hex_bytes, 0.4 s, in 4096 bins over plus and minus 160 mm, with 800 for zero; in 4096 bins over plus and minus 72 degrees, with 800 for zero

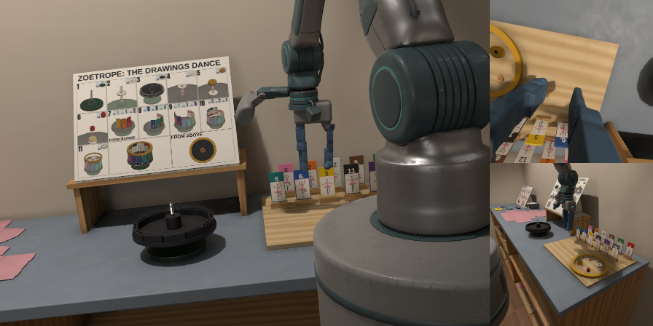R 109 321 1234, -3 100 0, -99 -3 12, 36. Base. Camera 1213, -3 23 97, 99 11 0

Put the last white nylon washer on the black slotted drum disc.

6162A790E7F97F19B799E800800800
